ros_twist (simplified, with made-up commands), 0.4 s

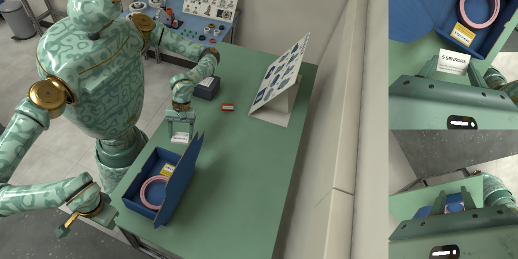R 424 -419 972, 1 0 -100, -100 -9 -1, 36. L 419 -2 916, 14 -33 -93, -92 -39 0, 69. Base. Camera 782 -504 1726, -32 54 -78, 86 51 -1

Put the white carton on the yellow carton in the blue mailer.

right_twist: {linear: {x: 0.000, y: 0.000, z: 0.000}, angular: {x: 0.00, y: 0.00, z: 0.00}}
right_gripper: {position: 0.036}
left_twist: {linear: {x: 0.018, y: -0.170, z: -0.023}, angular: {x: 0.01, y: 0.00, z: -0.55}}
left_gripper: {position: 0.065}
cmd_vel: {linear: {x: 0.000, y: 0.000}, angular: {z: 0.000}}
